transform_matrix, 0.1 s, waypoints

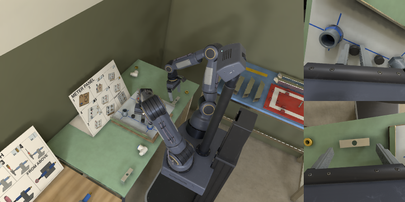R 303 -280 78, -31 2 -95, 5 100 0, 102. L 371 45 77, 0 0 -100, 94 35 0, 23. Base. Camera -79 997 1296, 28 -65 -70, -87 -48 10
right matrix: -0.949 0.053 -0.310 0.303 0.050 0.999 0.020 -0.280 0.310 0.003 -0.951 0.078; gripper: 0.102
left matrix: -0.351 0.936 -0.003 0.371 0.936 0.351 -0.001 0.045 0.001 -0.003 -1.000 0.077; gripper: 0.023
base: 0.000 0.000 0.000

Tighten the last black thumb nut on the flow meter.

right matrix: -0.949 0.053 -0.310 0.303 0.050 0.999 0.019 -0.281 0.311 0.003 -0.951 0.078
left matrix: 0.556 0.831 0.000 0.372 0.831 -0.556 0.002 0.045 0.001 -0.001 -1.000 0.077; gripper: 0.000
